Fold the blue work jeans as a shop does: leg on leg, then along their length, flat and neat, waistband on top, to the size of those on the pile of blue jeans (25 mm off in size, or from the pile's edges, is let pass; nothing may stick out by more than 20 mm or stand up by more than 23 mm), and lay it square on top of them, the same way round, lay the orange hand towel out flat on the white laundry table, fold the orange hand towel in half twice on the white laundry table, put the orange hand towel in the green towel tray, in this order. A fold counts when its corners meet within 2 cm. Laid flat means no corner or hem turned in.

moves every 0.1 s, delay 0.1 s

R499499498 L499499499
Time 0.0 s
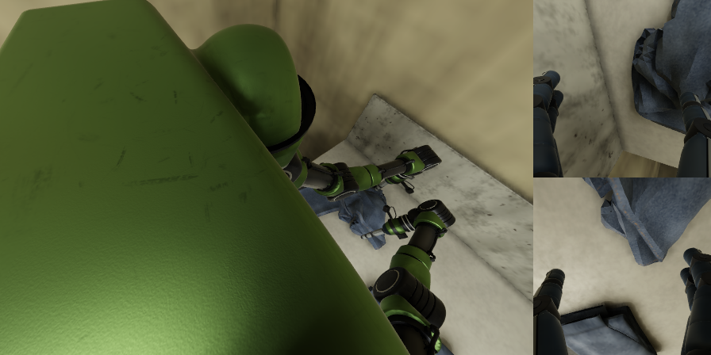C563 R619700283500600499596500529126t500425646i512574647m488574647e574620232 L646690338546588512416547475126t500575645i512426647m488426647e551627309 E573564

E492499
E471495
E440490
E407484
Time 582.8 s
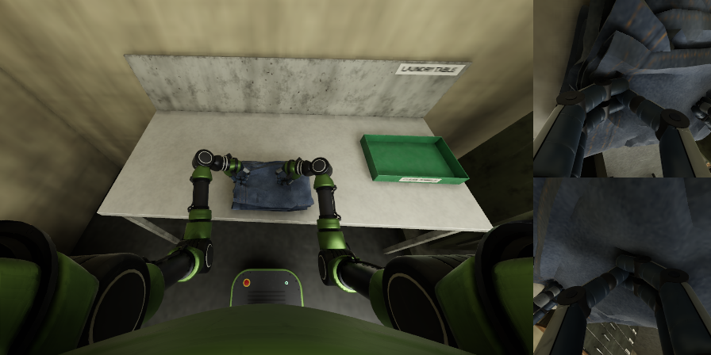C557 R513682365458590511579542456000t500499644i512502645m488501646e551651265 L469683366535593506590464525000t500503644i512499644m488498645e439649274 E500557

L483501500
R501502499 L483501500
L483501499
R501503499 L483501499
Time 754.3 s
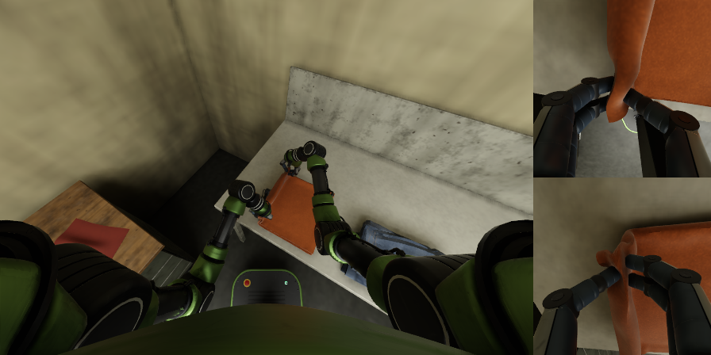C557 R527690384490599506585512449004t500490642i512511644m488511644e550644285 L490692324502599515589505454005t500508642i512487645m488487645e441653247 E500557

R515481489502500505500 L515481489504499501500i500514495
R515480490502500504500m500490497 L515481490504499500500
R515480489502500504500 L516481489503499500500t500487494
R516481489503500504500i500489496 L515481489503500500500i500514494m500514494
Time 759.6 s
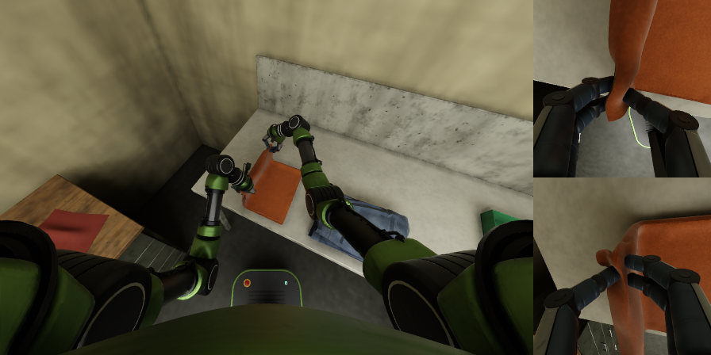C557 R503673410476596512586527456004t500490643i512511645m488510645e542627308 L471675347497597526592513463004t500508642i512487646m488487646e444652261 E500557

hold
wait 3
R501497498 L502498498
R503496496501500501500 L504496497501500501500
R506493494502499502500 L508492495502500502500
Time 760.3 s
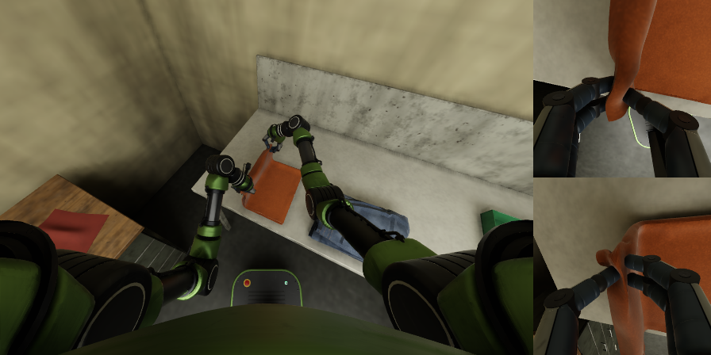C557 R503673410476596512586527456004t500490643i512511645m488510645e542627308 L471675347497597526592513463004t500508642i512487646m488487646e444652261 E500557

R509492493502499503500 L511490494503500503500
R512489492503498504500 L515488491503499503500
R514489491503498505500 L517489490503499504500
R516495490503499505500 L520495489502499504500i500515494
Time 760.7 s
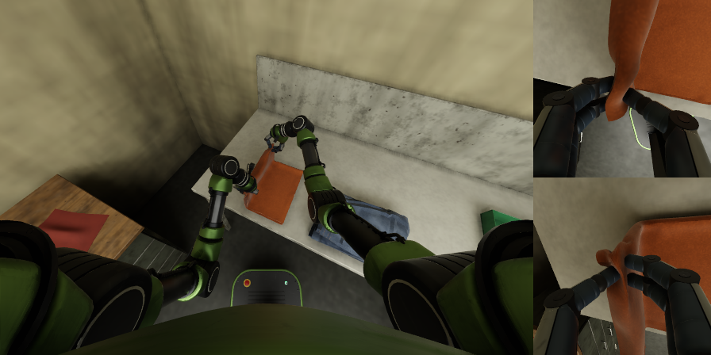C557 R505670408473595515585531458004t500490643i512511645m488510645e544630306 L474672345494596528592517464004t500508642i512487646m488487646e444652260 E500557

R518502489503499506500 L520503489501500505500
R519509489503500506500 L520510490500500505500m500515494
R519513489503500506500 L520514491499500506500
R519515490503500506500 L520515491499500506500
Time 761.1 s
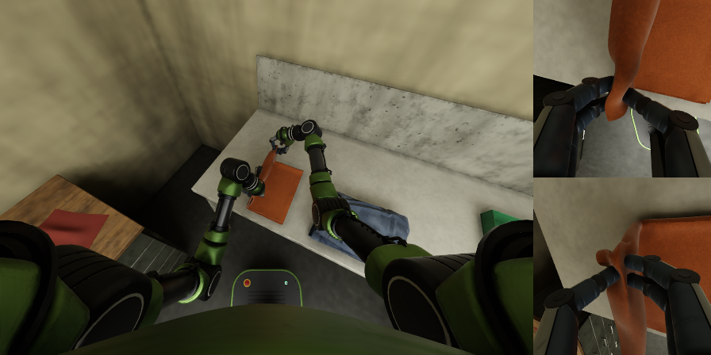C557 R511671405467593518584538460004t500490643i512511645m488510645e548634301 L481673342488595529591522465004t500508642i512487646m488487646e445652259 E500557

R518516490503500505500 L520516491498501505500
R518517490503500504500 L519516491498501505500
R517518490502500504500 L518517491498501505500
R517518491502499503500 L518517491498501504500
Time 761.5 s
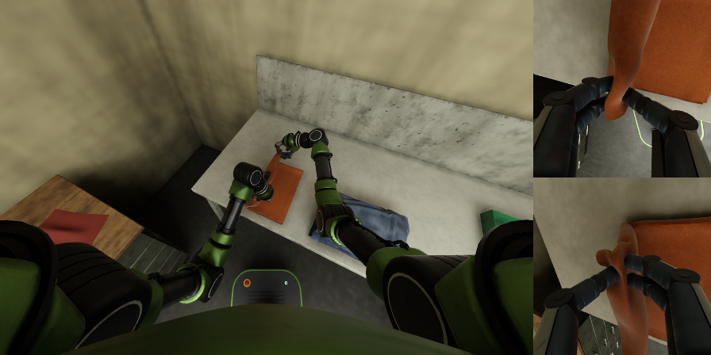C557 R517677402462590521581543462004t500490643i512511645m488510644e551637297 L487678339482595527589527464004t500508642i512487646m488487646e447652259 E500557

R517518491502499503500 L518518491498501504500
R517518492502499503500 L517518491498501504500
R517518491502500503500 L517518491498501504500
R517518492502500503500 L517517491498501504500
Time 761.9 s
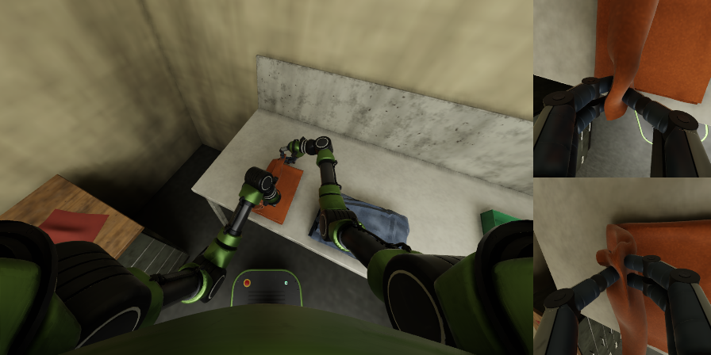C557 R522683399458588522580547463004t500490643i512510644m488510644e553639293 L492684337478594525587531462004t500508642i512487646m488487646e449652259 E500557

R518519491 L516517491498501504500
R517519491502499503500 L516517491498501504500
R517518491 L516518491498500504500
R515516492502499503500 L515516492498501503500
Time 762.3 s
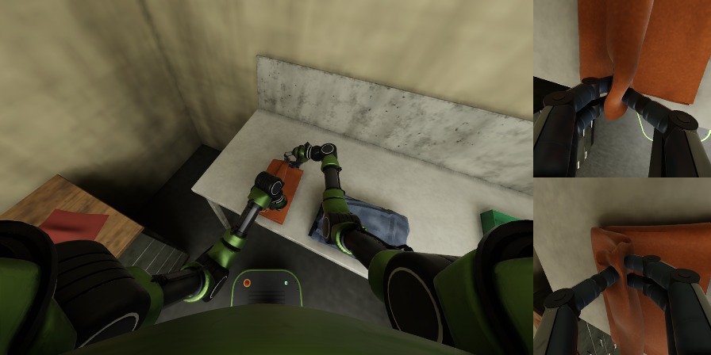C557 R528689397456586524579550464004t500490643i512510644m488510644e556640291 L498690334473594523585534461004t500507642i512486646m488487646e450652260 E500557

R513514493 L513514493499501503500
R510511494 L510510494499501502500
R507507495501500501500 L507508495499500502500
R504504497
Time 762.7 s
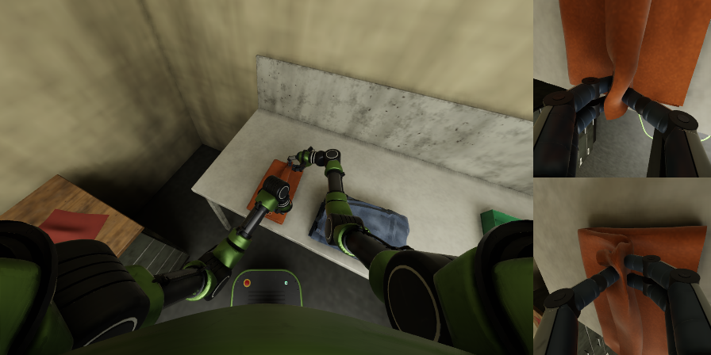C557 R532694395454585525578552466004t500490643i512510644m488510644e558641290 L502694332470593522584537460004t500507642i512486646m488487646e452651260 E500557

R502501498
hold
L500499499
hold
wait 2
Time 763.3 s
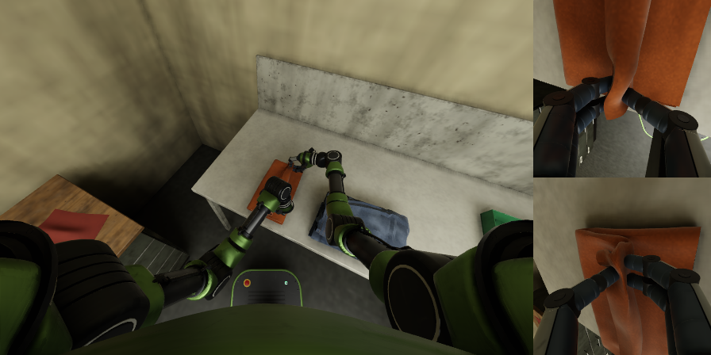C557 R533695394453585525578553466004t500490643i512510644m488510644e558641290 L503695332469593521584537460004t500507642i512486646m488487646e453651261 E500557

hold
R499499499
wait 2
R497497500 L498498500
R496494501500500499500 L496496501501500499500
R493491503499500499500 L493493502501500498500
R490489504499500498500 L491491502502500497500
R486486506499500498500 L489488503502500497500
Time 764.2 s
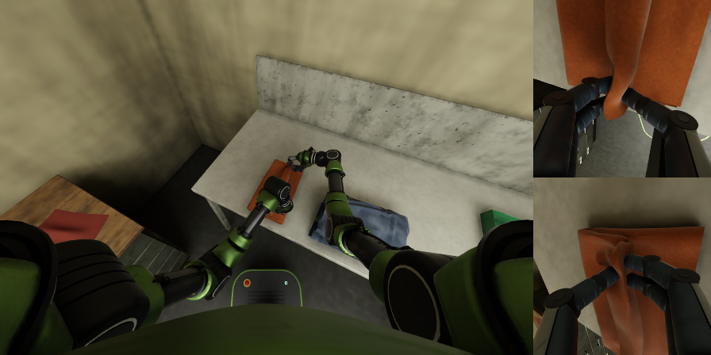C557 R532694395454585525578552466004t500490643i512510644m488510644e558641290 L502694332470593522584536460004t500507642i512486646m488487646e452651260 E500557

R483484507499500497500 L487485504502499496500
R481482509499500497500 L486484504502499496500
R481482510498500497500 L486483504503499496500
R481483510498500497500 L487483504503499496500
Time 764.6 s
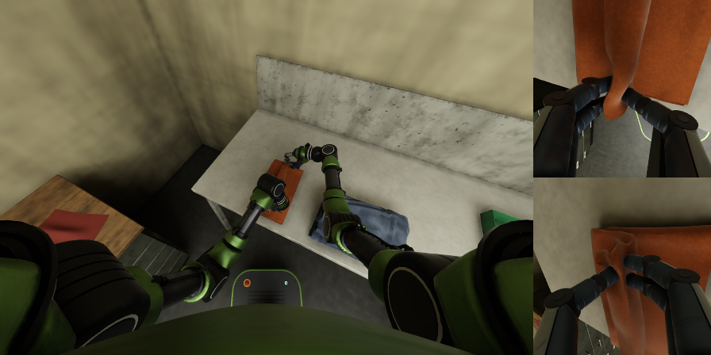C557 R527689398456587524579549465004t500490643i512510644m488510644e556640292 L498690334474594523586533461004t500507642i512486646m488487646e450652259 E500557

R482482509 L487483505503499496500
R482482509499500497500 L487483505503499496500
R482483508499501497500 L486483505503499496500
R481483509498501497500 L485483505502499496500
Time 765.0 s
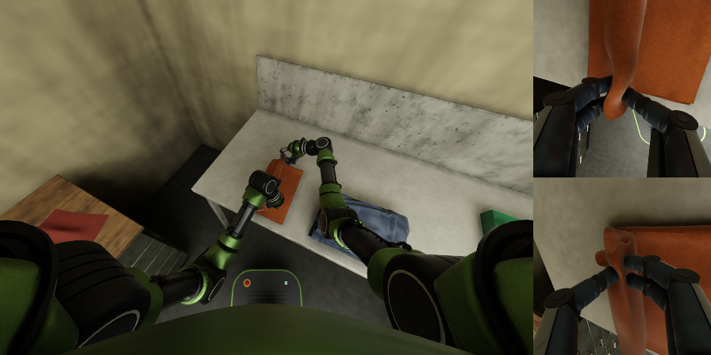C557 R522684401459589522581546464003t500490643i512510644m488510644e554638295 L494685336478594526588530463004t500508642i512486646m488487646e449652258 E500557

R480484509498501497500 L485484505502500496500
R480484509498500497500 L484484505502500496500
R480485508498500497500 L484484505502500497500
R481484508498501497500 L485484505502500497500t500486493
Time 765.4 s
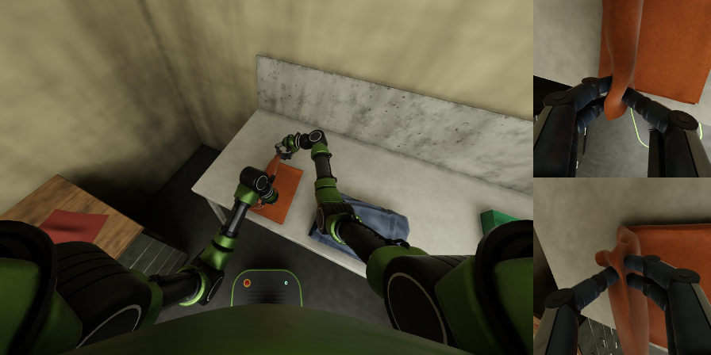C557 R516679404462591520582542462003t500490643i512511645m488510644e551635299 L490680338483594528589527464004t500508642i512487646m488487646e447652257 E500557

R482484507498501497500 L486485505502499497500
R486487505 L490489503
R491493502 L495495501500500499500
R501502498501500501500 L503503498499501502500
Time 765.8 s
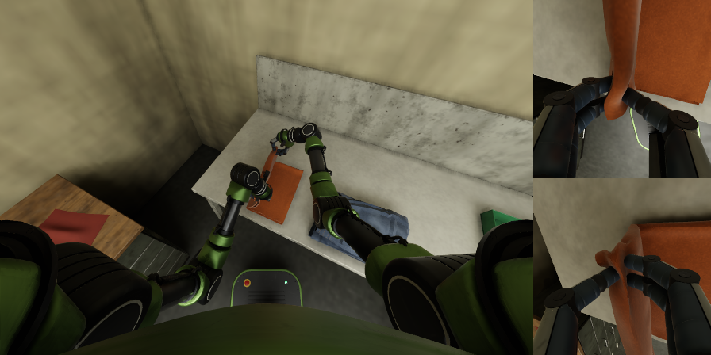C557 R510674407465592518583539461003t500490643i512511645m488510645e548633302 L486675340486594530591524465004t500508642i512487646m488487646e446652257 E500557

R509509495502500502500 L510510495498501504500
R515514493502500503500 L515515493498501505500
R516516492502500504500 L517517491498501505500
R517517491502500504500 L517518491498501505500
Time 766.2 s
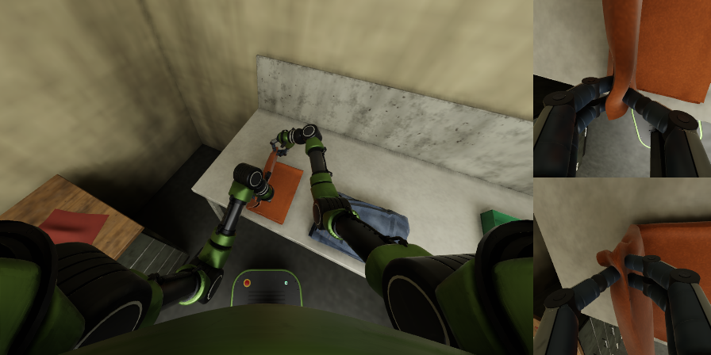C557 R511676406464591519583540461003t500490643i512511645m488510645e549634301 L488678339483594528590526464004t500508642i512487646m488487646e447652258 E500557

R517517491503500504500 L517518491498501504500
R517517490503500503500 L517518492498501504500
R517517490502500503500 L517518492498501504500
R517517490502499503500 L517518492498501504500
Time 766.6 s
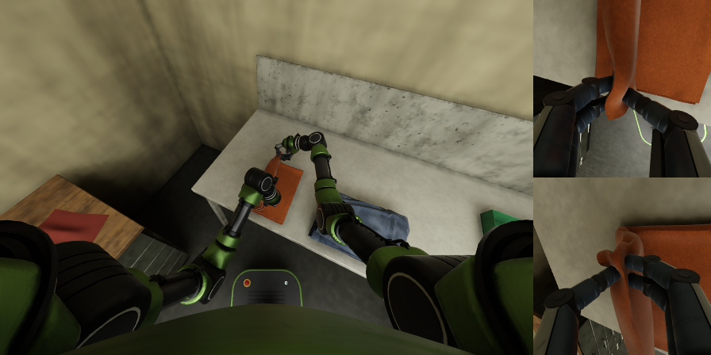C557 R517682404460589521581545462003t500490643i512511645m488510645e551636298 L493684337479594526588530463004t500507642i512486646m488487646e448652258 E500557

R517518490502499503500 L517518492498501504500
R517518491502499503500 L517517492497500504500
R516517492502500503500 L516517492497501504500
R515515493502500503500 L514515493498501504500
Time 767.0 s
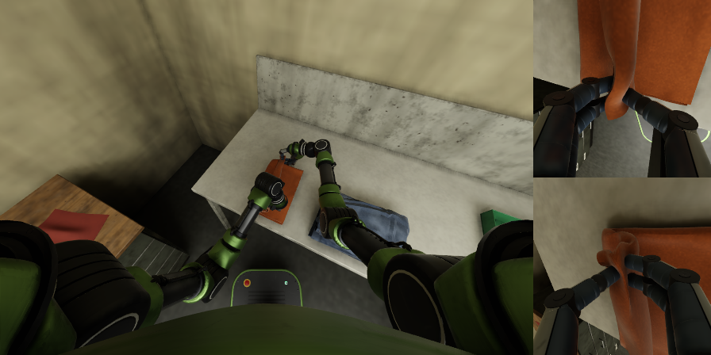C557 R522688401457587523580549464003t500490643i512511645m488510645e554638295 L498690334474594524586534461004t500507642i512486646m488487646e451652259 E500557

R513513493502500503500 L513514494499501503500
R510510494 L510510495499500502500
R507507495 L508507495499500502500
R504503497 Lt500487494
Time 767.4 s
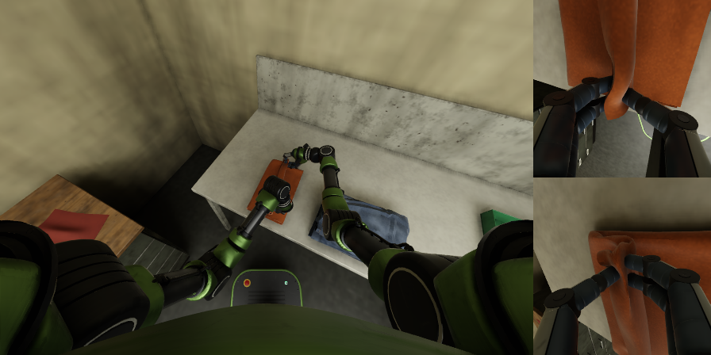C557 R527693399454586525578552465003t500490643i512510645m488510644e556639293 L503694332470593522584536460004t500507642i512486646m488487646e453651261 E500557

hold
hold
hold
hold
R500500499500500501500 L500501498
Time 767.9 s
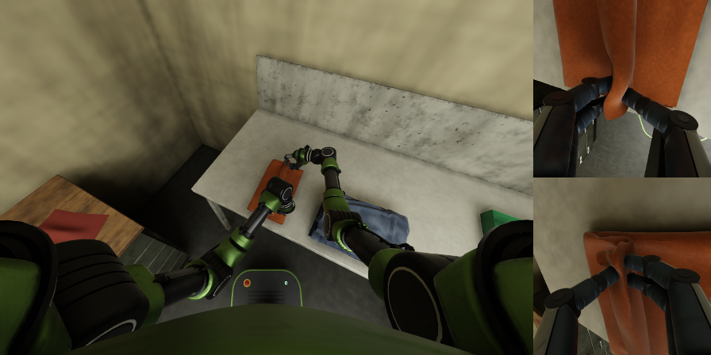C557 R528694398454585525578552465003t500490643i512510644m488510644e557639293 L504695332469593522584537460004t500507642i512486646m488487646e454651261 E500557

R501502499 L500503498501501501500
R502504499501500501500 L501505497501501502500
R502505498501500501500 L501506497501500503500
R503507498502500502500 L502508497501500504500
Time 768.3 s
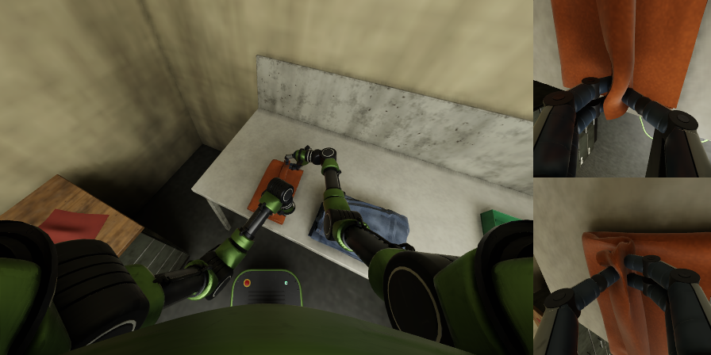C557 R528695398453585525578553465003t500490643i512510644m488510644e557639293 L504697331468592522583538460004t500507642i512486646m488487646e454651261 E500557

R504508497 L502510497502500505500
R505510497502500503500 L503511496503500505500
R505510497 L503511495503500505500
R504509497501500502500 L503510495502500505500
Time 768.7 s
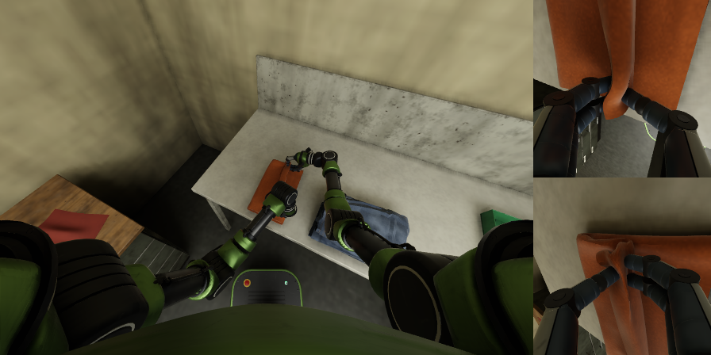C557 R530698398451583526576555466003t500490643i512510644m488510644e558639293 L505700331463590524581544461004t500507642i512486647m488487646e455651261 E500557

R503507498501500502500 L502510495502500504500m500516493
R503506498 L502507496501500503500
R502504499501500501500 L501505497501500502500
L500503498
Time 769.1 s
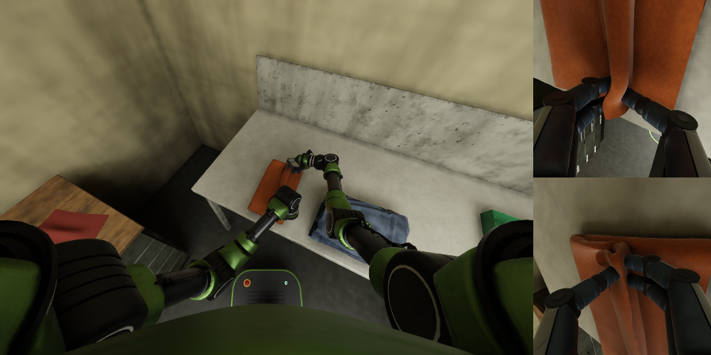C557 R531701397449582527575557467003t500490643i512510644m488510644e559638294 L506703330459588526579548462003t500507642i512486647m488487647e456651261 E500557

R500500499
Li500516493
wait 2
R499499500t500513494i500490496m500490496 L498499499t500489495i500514494m500514494
R498498500t500504498i500497499m500498499 L497498499t500498500i500507497m500507497
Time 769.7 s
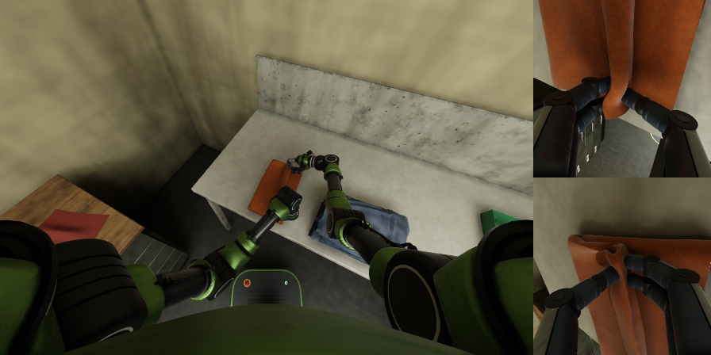C557 R531701397449582527575557467003t500490643i512510644m488510644e559638294 L506703330459587526579549462003t500507642i512486647m488487647e456651261 E500557

R497497500t500491502i500508502m500508502 L496497500t500512503i500496499m500495499
R496496500t500490503i500508502m500508502 L495497500t500512504i500496500m500496500
R496496501t500483503i500515502m500515502 L495497501t500520503i500488500m500487500
R496497501t500490502i500507501m500508501 L496497501t500512502i500494501m500494501
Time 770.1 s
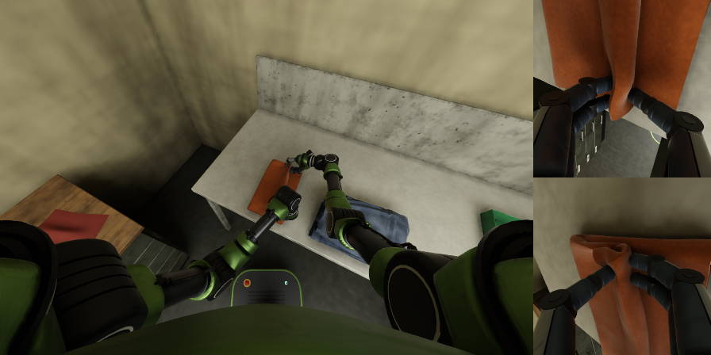C557 R531701397449582527575557467018t500482645i512517646m488517646e559638294 L505703330459587526579549462017t500517645i512483646m488483646e455651260 E500557

R496497501t500489500i500511500m500511500 L496498501t500512500i500489500m500489500
R496497500t500492500i500509500m500508500 L496498501t500508500i500491500m500492500
R496497500i500507500 L496498501t500505500i500493500
R496497500t500497500 L496497500i500496500m500496500
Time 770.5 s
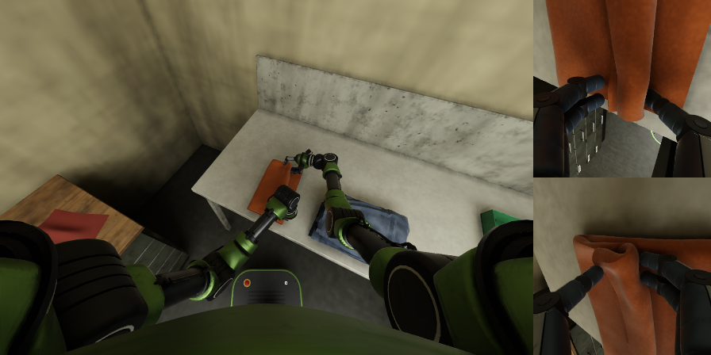C557 R530700398449582527575557467043t500469646i512529647m488529647e558638295 L504702330459587526579549462042t500531646i512471647m488472647e455651260 E500557

L497498500
R498498500
hold
hold
R501498498 L502499498
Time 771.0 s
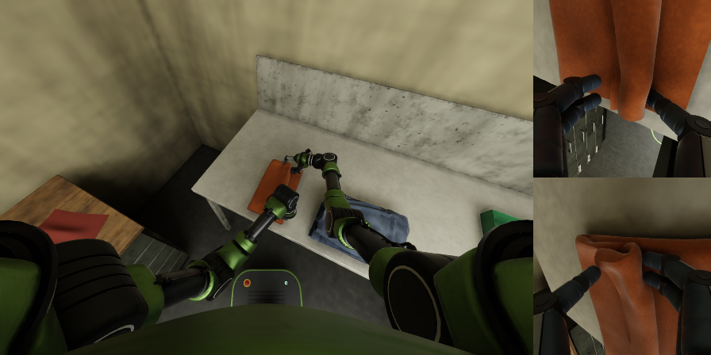C557 R529700398449582527575557467046t500468646i512530647m488531647e558638295 L503702331459587526579549462046t500532646i512469647m488469647e455651260 E500557

R503498497 L504499497
R507498495 L506499496
R510498493 L508499496
R515498491 L511499494
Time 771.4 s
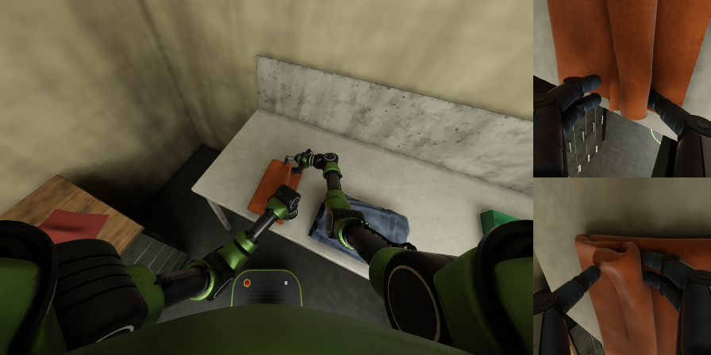C557 R530699398449582527575557467046t500468646i512530647m488531647e558638294 L505702330459587526579549462046t500532646i512469647m488469647e455651260 E500557

R519498490 L514499493
R520498489 L516499492
R521498489 L516498491
R520498488 L516498491500500500500
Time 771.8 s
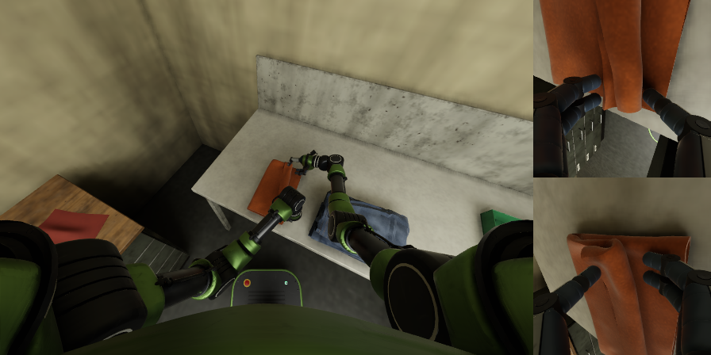C557 R536699395449582528575557467046t500468646i512530647m488531647e560640292 L509702328459587526579549462046t500532646i512469647m488469647e457651261 E500557

R520498488 L515499491
R521498488 L515499492
R521498489 L515498492
R521498489 L515497492
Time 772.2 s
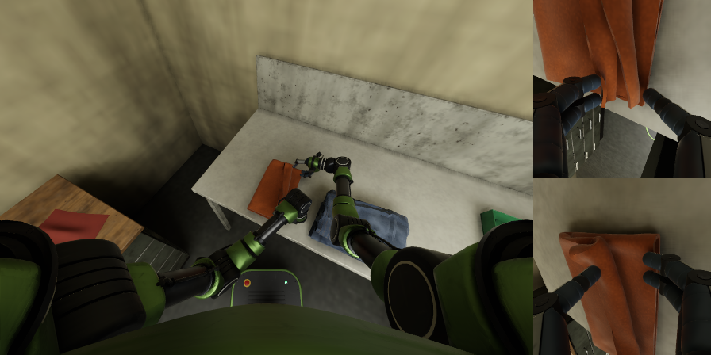C557 R543698391449582528575558467046t500468646i512530647m488531647e562641289 L514701326458587526578549462046t500532646i512469647m488469647e459650262 E500557

R520497490 L515497492
R520495490 L514497491
R519493491 L513495491500499499500
R517489492499499499500 L510491491501499498500
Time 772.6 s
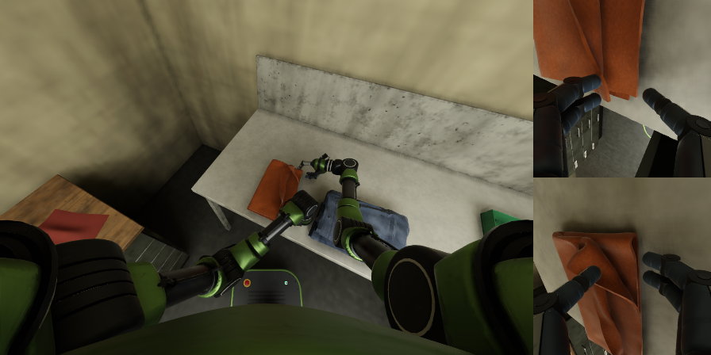C557 R550698388449582528575558467046t500468646i512530647m488531647e564642286 L519701323458587526578549462046t500532646i512469647m488469647e462649262 E500557

R515485493499499498500 L508487491501498496500
R513481494499499497500 L505484492501498496500
R512478494499500497500 L502482493501497495500
R510477495498501497500 L500479493502497494500
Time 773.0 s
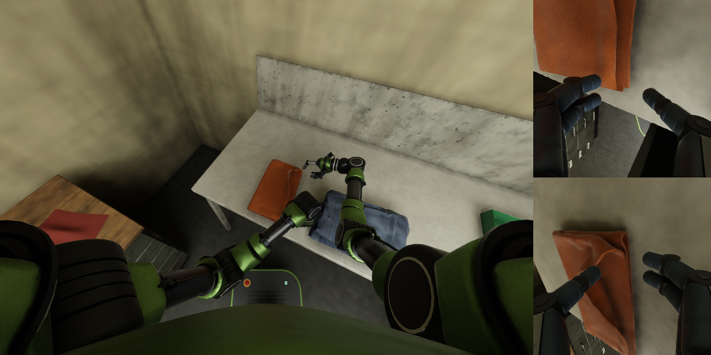C557 R555693386451583526576556467046t500468646i512530647m488531647e566643285 L522697321461588526581546464046t500532646i512469647m488469647e462649261 E500557

R507476496497502497500 L498477493502496493500
R506476497497502497500 L496476492503496492500
R505477498497502497500 L495476493502496492500
R504477499497503497500 L494477493502496492500
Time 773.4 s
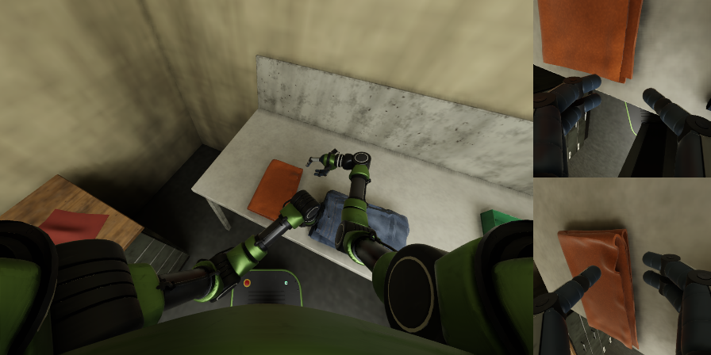C557 R558686385454585525577552464046t500468646i512530647m488531647e566643283 L522690318467591527586541468046t500532646i512469647m488469647e460650259 E500557

R503477499497503497500 L494477494502496493500
R502479499497503498500 L494479494502497494500
R501482499497502498500 L495482495502497495500
R501486499 L496486495502498495500
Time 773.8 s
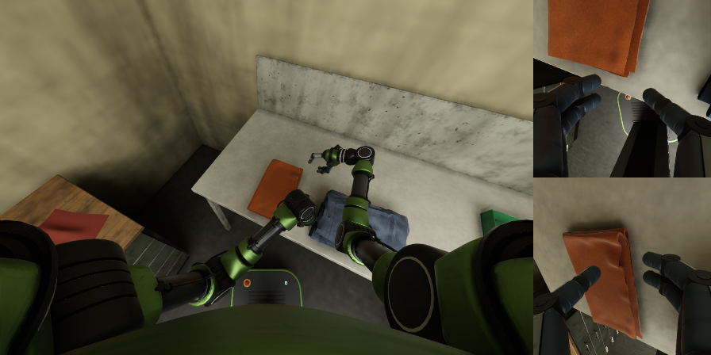C557 R560679385457587523578549460046t500468646i512530647m488531647e566643283 L521683317473592528590534473046t500532646i512469647m488469647e456651257 E500557

R501489499499501499500 L497489496
R500493499 L497494497501499498500
hold
hold
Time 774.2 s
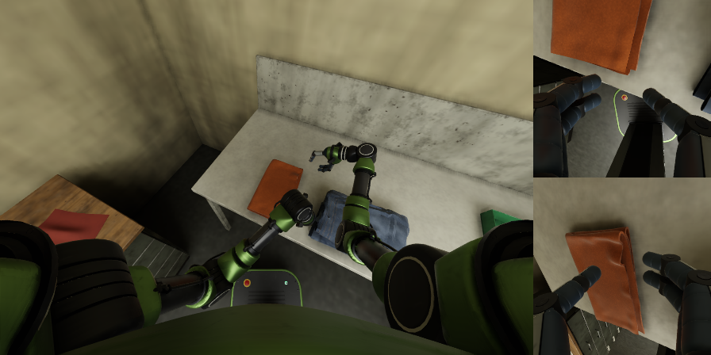C557 R560676385458588522578547458046t500468646i512530647m488531647e566643284 L520680316476593528592531475046t500532646i512469647m488469647e454652256 E500557

hold
L500499499
hold
L500500499
R498500499 L499503501500501501500
R497502498500499500500 L499506502499501502500
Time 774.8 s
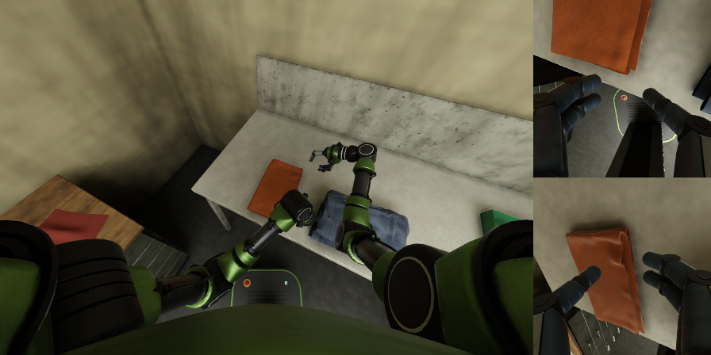C557 R560676385458588522578547458046t500468646i512530647m488531647e566643284 L520680316476593528592531475046t500532646i512469647m488469647e454652256 E500557

R496504498501499501500 L500509503499501503500
R495505498 L501512504499501504500
R494506498502499501500 L501515505499502505500
R493507498502499501500 L501517506499502506500
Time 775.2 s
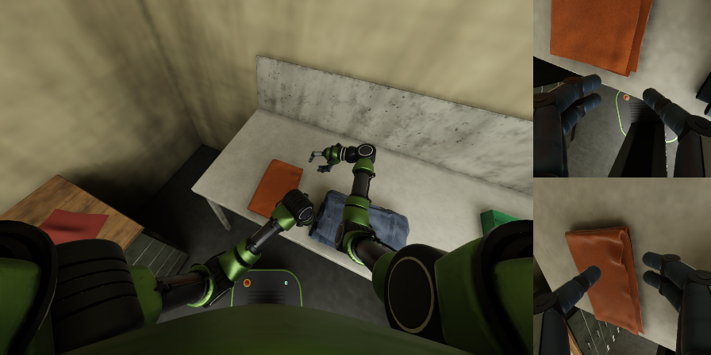C557 R559677385458588522578548459046t500468646i512530647m488531647e566643283 L520682317474592528590534474046t500532646i512469647m488469647e455652257 E500557

R492507498502498501500 L501519507498503506500
R491507498502498502500 L501519507498503506500
R491507498502498502500 L501519507498503506500
R492508498 L501519508499502506500
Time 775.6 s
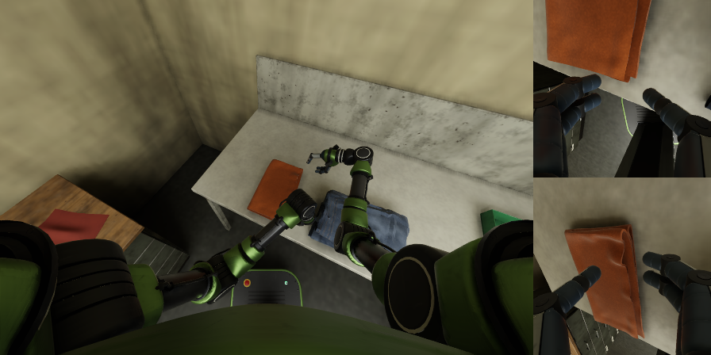C557 R557680384456587523578550461046t500468646i512530647m488531647e565644283 L521688319468591527587539470046t500532646i512469647m488469647e458651259 E500557

R492508497502499501500 L501519508499502506500
R492508497502498502500 L500519507498502507500
R492508497502498502500 L501519507498503507500
R492510498 L500518506
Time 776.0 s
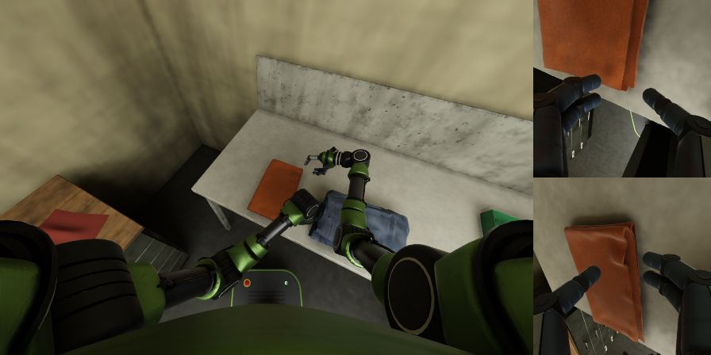C557 R555682384454585524577552464046t500468646i512530647m488531647e564644282 L521695322462589526583545468046t500532646i512469647m488469647e461650261 E500557

R491513500502499501500 L498517505499502504500
R491515501 L496515504
R490516502 L494513503
R490517503 L492511503
